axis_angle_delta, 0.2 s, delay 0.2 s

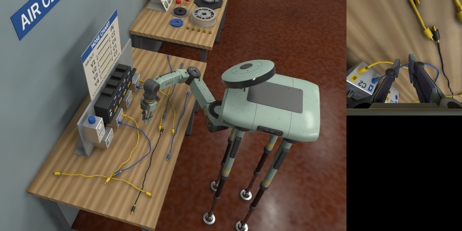R 640 59 82, 11 18 -98, -87 49 0, 21. Base. Camera 216 1169 1528, 15 -63 -76, -96 -28 4

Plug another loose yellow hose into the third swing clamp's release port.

position: -2.9 -1.0 -0.3; rotation: 0.01 0.02 1.00 17.9
base: 0.0 0.0 0.0
